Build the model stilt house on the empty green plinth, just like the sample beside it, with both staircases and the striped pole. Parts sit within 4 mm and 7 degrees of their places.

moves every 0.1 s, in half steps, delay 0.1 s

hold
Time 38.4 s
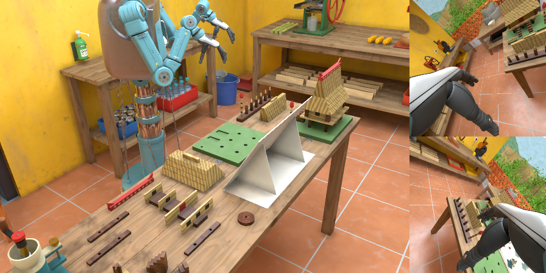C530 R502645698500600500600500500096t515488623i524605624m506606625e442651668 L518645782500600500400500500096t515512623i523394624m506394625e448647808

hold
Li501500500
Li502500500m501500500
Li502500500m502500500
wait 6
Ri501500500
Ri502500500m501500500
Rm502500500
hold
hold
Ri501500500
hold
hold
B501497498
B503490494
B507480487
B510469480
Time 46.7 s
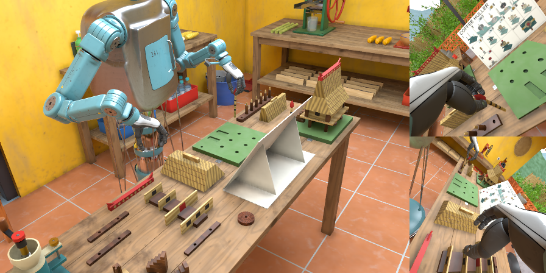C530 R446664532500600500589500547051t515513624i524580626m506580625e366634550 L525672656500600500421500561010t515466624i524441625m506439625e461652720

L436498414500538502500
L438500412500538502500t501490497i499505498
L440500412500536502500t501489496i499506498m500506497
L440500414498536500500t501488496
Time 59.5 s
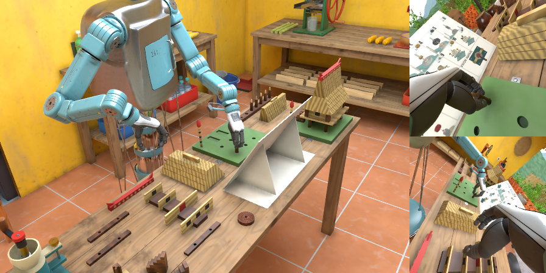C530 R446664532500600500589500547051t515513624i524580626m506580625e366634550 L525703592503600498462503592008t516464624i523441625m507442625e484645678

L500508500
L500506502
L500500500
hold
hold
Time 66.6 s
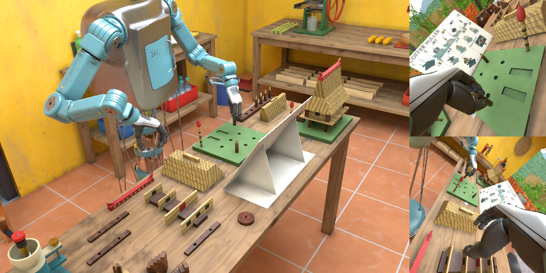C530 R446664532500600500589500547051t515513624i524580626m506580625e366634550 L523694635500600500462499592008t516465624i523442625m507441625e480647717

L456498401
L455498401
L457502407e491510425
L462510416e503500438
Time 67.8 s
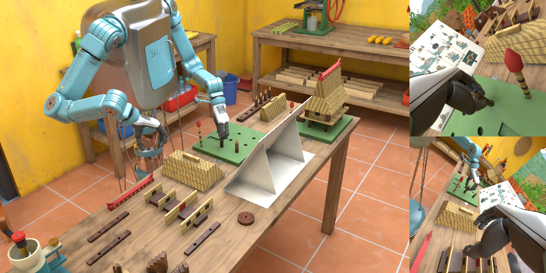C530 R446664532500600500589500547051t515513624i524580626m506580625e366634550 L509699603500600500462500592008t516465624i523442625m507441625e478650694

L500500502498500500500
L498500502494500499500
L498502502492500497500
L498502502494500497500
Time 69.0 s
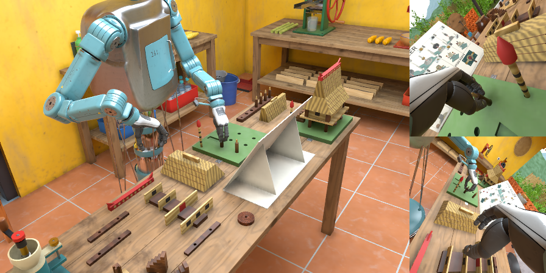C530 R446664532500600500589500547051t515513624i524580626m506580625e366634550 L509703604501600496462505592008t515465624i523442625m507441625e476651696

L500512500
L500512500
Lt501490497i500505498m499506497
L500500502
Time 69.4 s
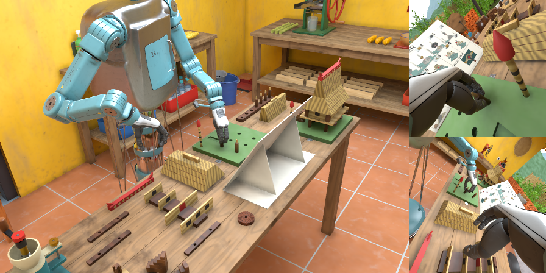C530 R446664532500600500589500547051t515513624i524580626m506580625e366634550 L509704603502600495462505592008t515465624i523442625m507441625e476651696

hold
hold
hold
hold
hold
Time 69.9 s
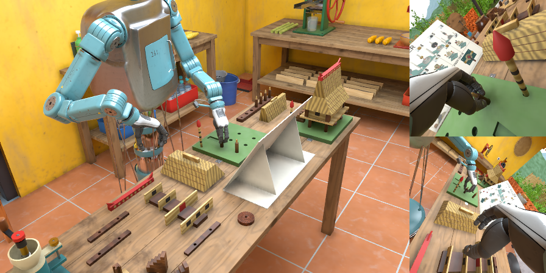C530 R446664532500600500589500547051t515513624i524580626m506580625e366634550 L509704604501600496462505592007t515465624i524443624m506442625e476651696

Lt501494498i499502499m500504498
L500502500t500499500i500501500m500501500
Lt500501500i500499500m500499500
Lt500501500i500499500m500498500
Lt500502500i500498500m500498500
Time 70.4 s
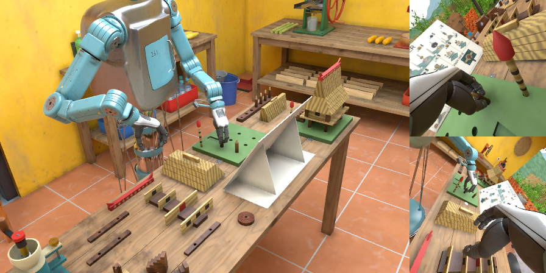C530 R446664532500600500589500547051t515513624i524580626m506580625e366634550 L509704604501600496462505592011t515467624i524442625m506440625e476651696

L500498500t500503500i500497500m500497500
L500472500t500507500i500492500m500493500
L504446503m500493500
L512434522t500505500i500494500
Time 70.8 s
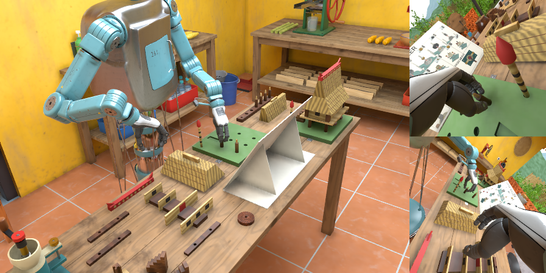C530 R446664532500600500589500547051t515513624i524580626m506580625e366634550 L509699604501600496462505592023t515472624i524435625m506434625e476651697

L523440545
L534464571i499498500
L541486588i499499501
L544500597502500502500
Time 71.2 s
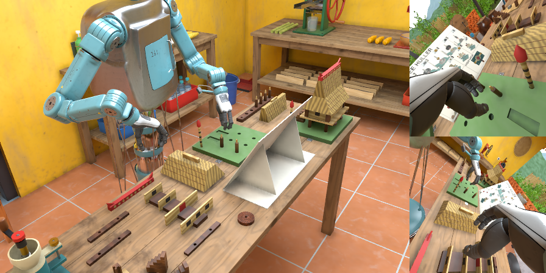C530 R446664532500600500589500547051t515513624i524580626m506580625e366634550 L516690617502600495462505592028t515474624i524432625m506432625e480648709

L546502597
L548502596
L548504596502500500500
L548504596
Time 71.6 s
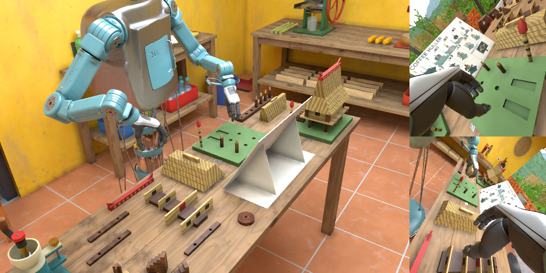C530 R446664532500600500589500547051t515513624i524580626m506580625e366634550 L525691637501600496462504592028t515475624i523431626m506432625e483642725

L548504596
L550504596502498500500
L550504598
L549502600502500500500
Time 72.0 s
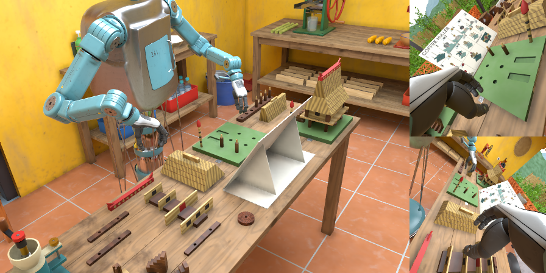C530 R446664532500600500589500546051t515513624i524580626m506580625e366634550 L536692658501600497461503592028t515475624i523432626m506432625e485633738

L549502600
L552504598502500500500
L552506596
L550504596502500502500
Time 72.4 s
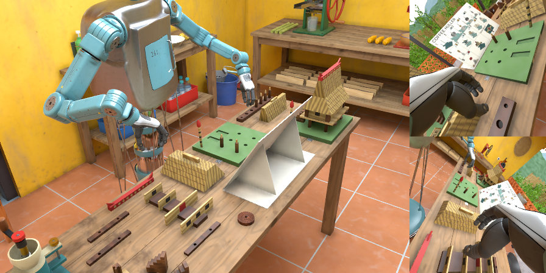C530 R446664532500600500589500547051t515513624i524580626m506580625e366634550 L546692678501600498461502592028t515475624i523432626m506432625e487625746

L548502598
L545504593502500500500
L540504582
L530504562
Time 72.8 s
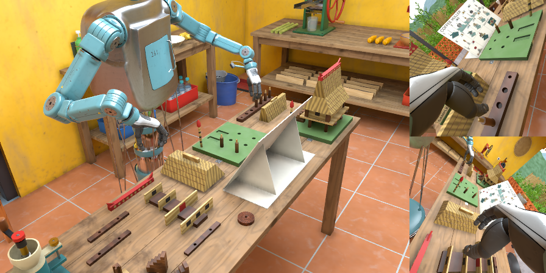C530 R446664532500600500589500547051t515513624i524580626m506580625e366634550 L556693698500600499461501592028t515475624i523432626m506432625e488622748

L519502540502500500500
L511500520
hold
hold
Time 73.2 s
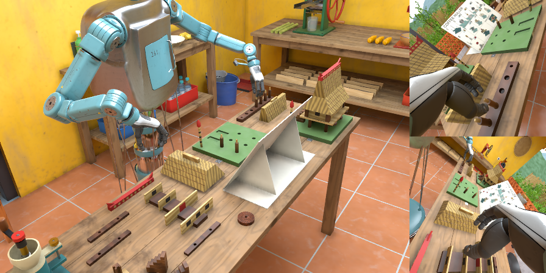C530 R446664532500600500589500547051t515513624i524580626m506580625e366634550 L559693703500600499461500592028t515475624i523432626m506432625e489622748

hold
L498528498
L498554498t500498501i500503500m500502501
L498558498t500492501i500509500m500507501
L500544498t500496500i500504500m500503500
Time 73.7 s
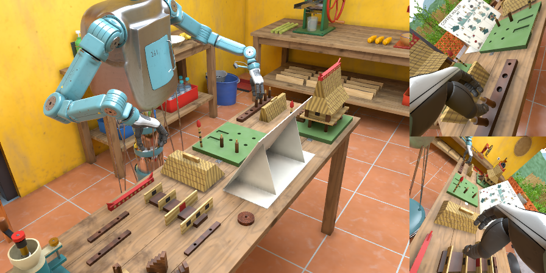C530 R446664532500600500589500547051t515513624i524580626m506580625e366634550 L558700703499600499461500592026t515474625i523433626m506433625e489626743

L500524498t501493498i500504499m500503499
L500508500t500496500i500503500m500503500
Lt500496500i500505500m500505500
Lm500505500
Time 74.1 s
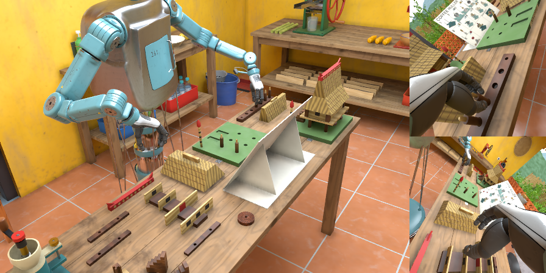C530 R446664532500600500589500547051t515513624i524580626m506580625e366634550 L558704703500600500461500592013t515466624i524439626m506438625e489627741

L500500500t500497499i500502499m500502499
Lt501492497i500503498m500502498
Lt501487495i499505498m500504497
Lt501488496m500505498
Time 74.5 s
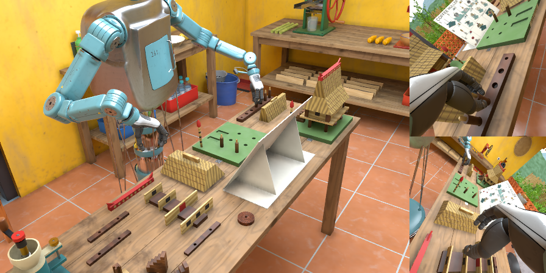C530 R446664532500600500589500547051t515513624i524580626m506580625e366634550 L558704703500600500461500592009t515464624i524442625m506440625e489627741

Lt501490497
L500484498m500506498
L501458496
L496446475
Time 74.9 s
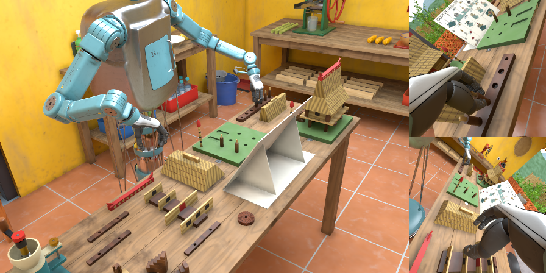C530 R446664532500600500589500547051t515513624i524580626m506580625e366634550 L558702702500600500461500592008t516464624i524442625m506440625e489626744

L486458439
L479476409
L478488397
L476494392
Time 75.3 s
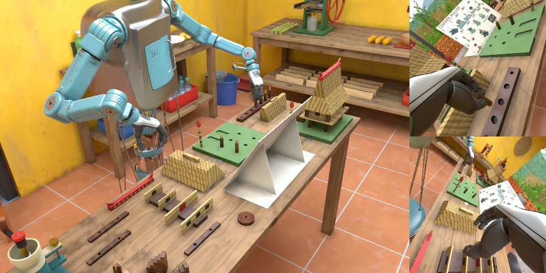C530 R446664532500600500589500546051t515513624i524580626m506580625e366634550 L556695689500600500461500592008t516464624i524442625m506440625e490625744

L474498392
L474498394
L474498396
L474496396
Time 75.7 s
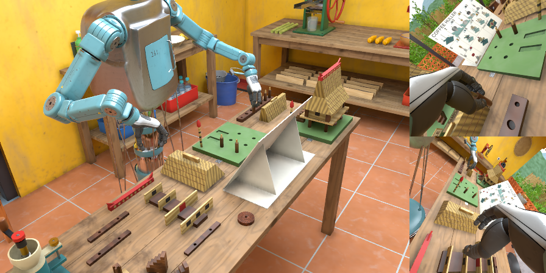C530 R446664532500600500589500547051t515513624i524580626m506580625e366634550 L550694667500600500461500592008t516464624i524442625m506440625e492631735

L476498394
L476498392
L476500392
L476498392
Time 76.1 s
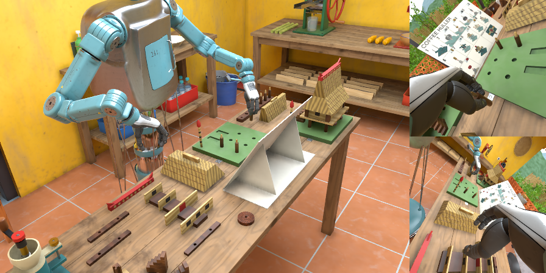C530 R446664532500600500589500547051t515513624i524580626m506580625e366634550 L545694644500600500461500592008t516464624i524442625m506440625e494637721

L474496392
L476494392
L476496392
L479504399
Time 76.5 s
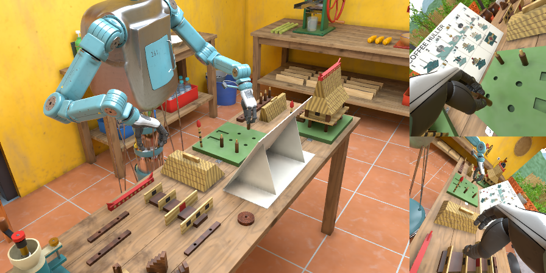C530 R446664532500600500589500547051t515513624i524580626m506580625e366634550 L540693622499600500461500592008t516464624i524442625m506440625e495641703

L481514411
L487524437
L491532468
L497526491
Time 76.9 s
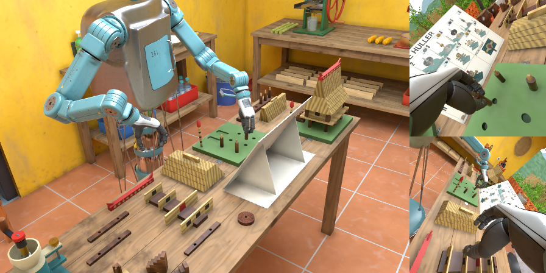C530 R446664532500600500589500547051t515513624i524580626m506580625e366634550 L536697606499600500461500592008t516464624i524442625m506440625e494641690

L498514500
hold
hold
hold
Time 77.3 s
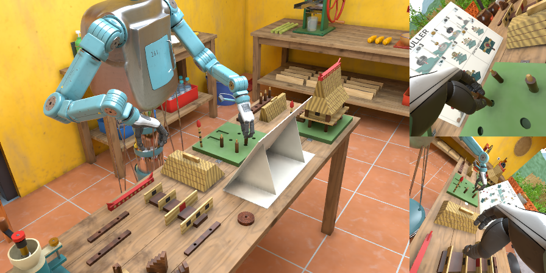C530 R446664532500600500589500547051t515513624i524580626m506580625e366634550 L536699605500600500461500592008t516464624i524442625m506440625e493642690

hold
L498500502496500499500t500491497
L496500501494500499500
L496500501492500497500
L498502502492500497500
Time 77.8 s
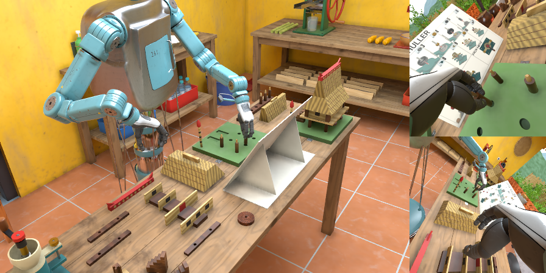C530 R446664532500600500589500547051t515513624i524580626m506580625e366634550 L535699605500600497461503592008t515464624i524442625m506440625e492642692

L500506500
L500508500
L498510500
L498510500
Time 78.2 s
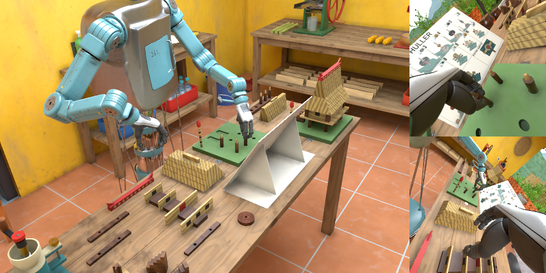C530 R446664532500600500589500546051t515513624i524580626m506580625e366634550 L535700605502600494461506592008t515464624i524442625m506440625e492643692

L500512500
L502510500
L500510500
L500510500
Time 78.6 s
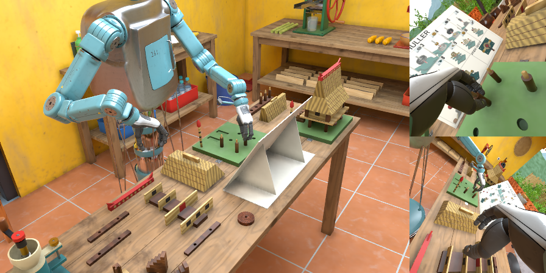C530 R446664532500600500589500547051t515513624i524580626m506580625e366634550 L535703605501600494461506592008t515464624i524442625m506440625e491643692

L500512500
L500510500
hold
hold
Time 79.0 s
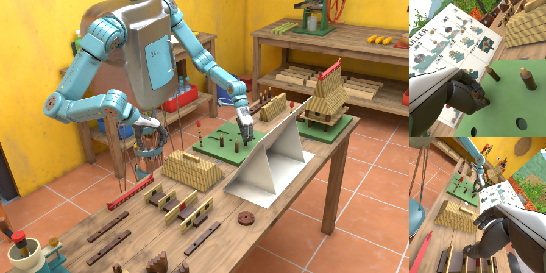C530 R446664532500600500589500547051t515513624i524580626m506580625e366634550 L535704605502600494461506592008t515464624i524442625m506440625e491643691

L500506500t500493498i499503499m500504498
Lt500498499i500501499m500501499
Lt500501500i500499500m500499500
Lt500501500i500498500m500498500
Lt500501500i500498500m500498500
L498496500t500502500i500497500m500498500
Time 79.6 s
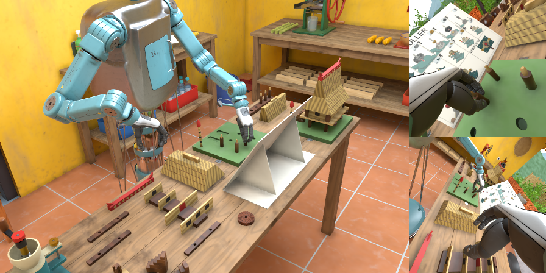C530 R446664532500600500589500546051t515513624i524580626m506580625e366634550 L535705605501600494461506592011t515466624i524440625m506438625e491643691

L498472500t500506500i500494500m500495500
L501444504t500507500i500493500m500494500
L508426522500498500500t500506501
L514426545502496500500i500497501m500498501
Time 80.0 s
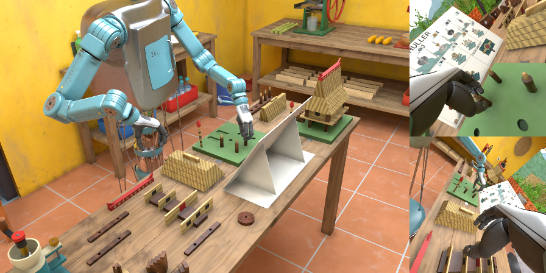C530 R446664532500600500589500547051t515513624i524580626m506580625e366634550 L535697606502600494461506592023t515472624i524434625m506433625e492643695

L519448574502494502500
L526472596502494502500t500501500
L530486605502494502500
L532488607502494500500
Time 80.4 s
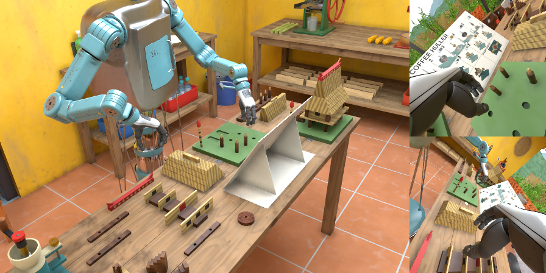C530 R446664532500600500589500547051t515513624i524580626m506580625e366634550 L540688622501600495457505590027t515474625i524432626m506432626e494640711

L532488607502492500500
L530490609502492500500
L530496607502492502500
L531502603502492502500
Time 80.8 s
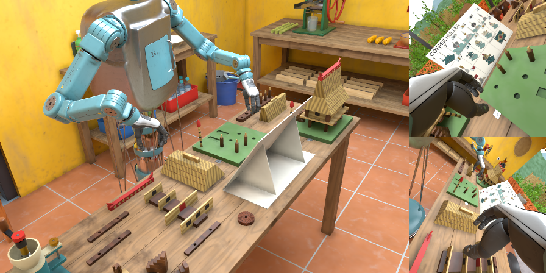C530 R446664532500600500589500547051t515513624i524580626m506580625e366634550 L546685645501600496453504588028t515474624i524432626m506432626e492635727

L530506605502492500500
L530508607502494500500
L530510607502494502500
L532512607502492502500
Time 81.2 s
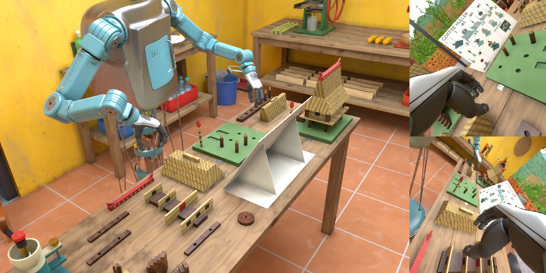C530 R446664532500600500589500547051t515513624i524580626m506580625e366634550 L553687667501600497448503585028t515475624i524432626m506432626e490629740

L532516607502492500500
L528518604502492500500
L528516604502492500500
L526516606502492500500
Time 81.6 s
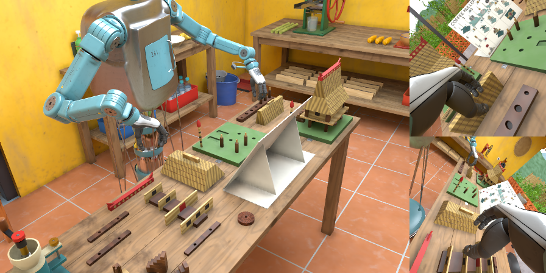C530 R446664532500600500589500546051t515513624i524580626m506580625e366634550 L559690689500600498443502582028t515475624i524432626m506432626e488623747

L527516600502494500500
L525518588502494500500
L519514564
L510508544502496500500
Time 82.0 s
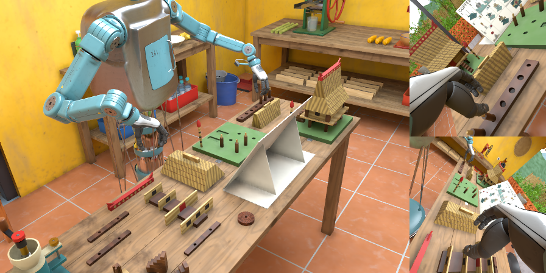C530 R446664532500600500589500547051t515513624i524580626m506580625e366634550 L565693709500600499440501580028t515475624i524432626m506432626e488622748

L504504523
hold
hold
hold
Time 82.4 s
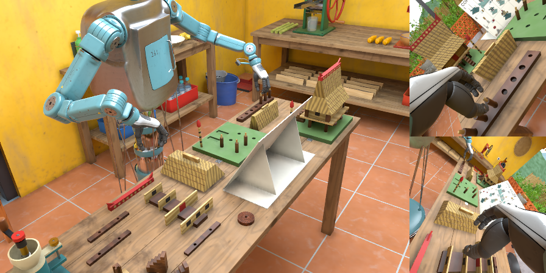C530 R446664532500600500589500547051t515513624i524580626m506580625e366634550 L566694713500600500439500579028t515475624i524432626m506432626e488622748

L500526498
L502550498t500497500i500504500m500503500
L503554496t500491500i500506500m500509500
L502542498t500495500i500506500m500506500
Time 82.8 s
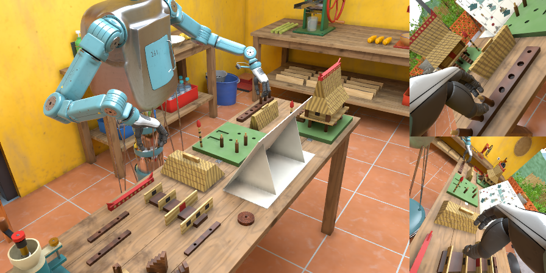C530 R446664532500600500589500547051t515513624i524580626m506580625e366634550 L566701712500600499439500579021t515471625i524435626m506435626e489626743

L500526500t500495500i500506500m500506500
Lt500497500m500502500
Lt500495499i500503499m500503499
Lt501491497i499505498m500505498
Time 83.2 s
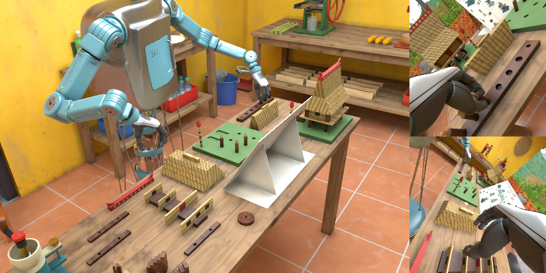C530 R446664532500600500589500547051t515513624i524580626m506580625e366634550 L566705712500600500439500579011t515467625i524440626m506440626e489628741

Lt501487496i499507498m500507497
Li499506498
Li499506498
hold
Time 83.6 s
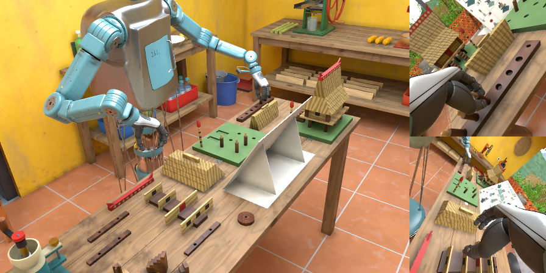C530 R446664532500600500589500547051t515513624i524580626m506580625e366634550 L566705712500600500439500579008t515465624i524442625m507442625e489628741

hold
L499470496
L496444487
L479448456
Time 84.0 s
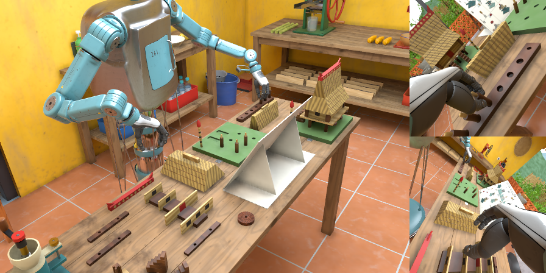C530 R446664532500600500589500547051t515513624i524580626m506580625e366634550 L566699711500600500439500579008t515465624i524442625m507442625e488625745

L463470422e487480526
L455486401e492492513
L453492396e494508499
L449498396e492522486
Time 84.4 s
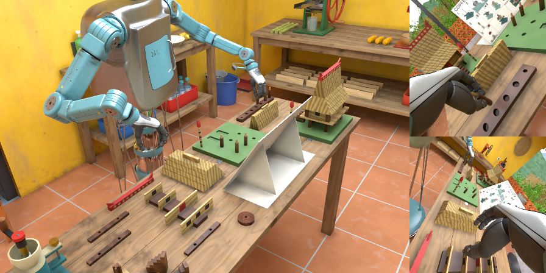C530 R446664532500600500589500546051t515513624i524580626m506580625e366634550 L557695693500600500439500579008t515465624i524442625m507442625e486624748

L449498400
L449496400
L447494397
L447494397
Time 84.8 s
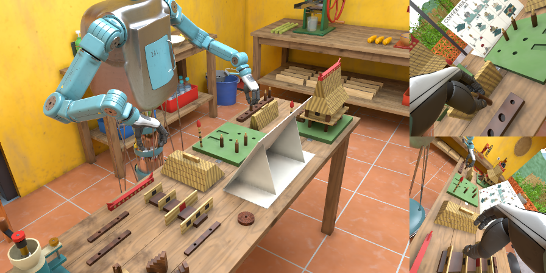C530 R446664532500600500589500547051t515513624i524580626m506580625e366634550 L546694672500600500439500579008t515465624i524442625m507442625e484630742

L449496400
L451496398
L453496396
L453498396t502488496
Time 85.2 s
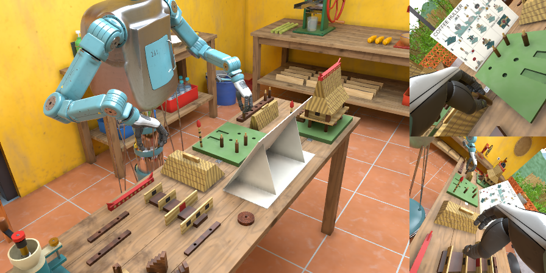C530 R446664532500600500589500547051t515513624i524580626m506580625e366634550 L536693650500600500439500579008t515465624i524442625m507442625e482640730

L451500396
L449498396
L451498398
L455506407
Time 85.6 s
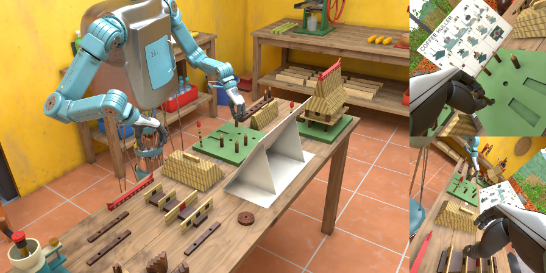C530 R446664532500600500589500547051t515513624i524580626m506580625e366634550 L525693629500600500439500579008t515464624i524442625m507442625e480648714

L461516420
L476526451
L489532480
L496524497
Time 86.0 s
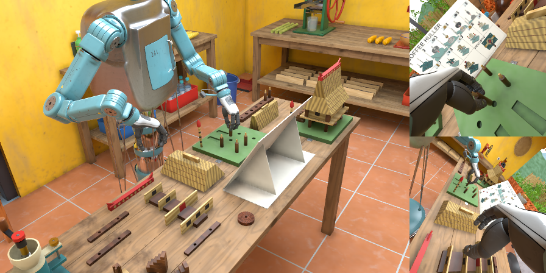C530 R446664532500600500589500547051t515513624i524580626m506580625e366634550 L520698617500600500438500579008t515464624i524442625m507442625e477650704

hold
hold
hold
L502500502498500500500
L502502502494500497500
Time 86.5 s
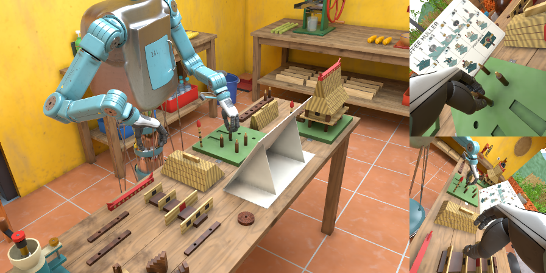C530 R446664532500600500589500547051t515513624i524580626m506580625e366634550 L520699617500600500439500579008t515464624i524442625m507442625e477650704

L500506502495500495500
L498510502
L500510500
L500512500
